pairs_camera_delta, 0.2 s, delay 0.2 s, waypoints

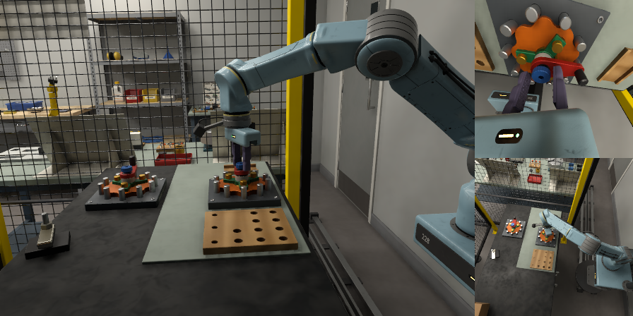R 1 8 848, 3 96 27, -47 -22 85, 38. Base. Camera 318, -3 -96 -27

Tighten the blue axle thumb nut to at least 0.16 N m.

position x=-7 y=+1 z=-7 rotation rx=-0.8 ry=-31.7 rz=-8.8 grip=-1 | base forward=+0 left=+0 turn_left=+0.0
